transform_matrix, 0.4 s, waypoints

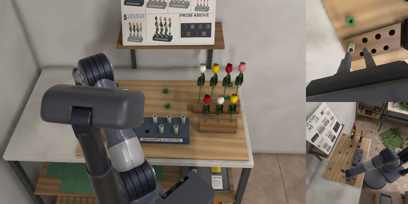R 544 -125 926, 0 0 -100, -71 -71 0, 34. Base. Camera -423 293 2014, 54 -43 -72, -66 -75 -5
matrix: 0.707 -0.707 -0.002 0.544 -0.707 -0.707 -0.002 -0.125 0.000 0.003 -1.000 0.926; gripper: 0.034
base: 0.000 0.000 0.000

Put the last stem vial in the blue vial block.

matrix: 0.707 -0.707 0.000 0.558 -0.707 -0.707 0.001 -0.114 0.000 -0.001 -1.000 0.887
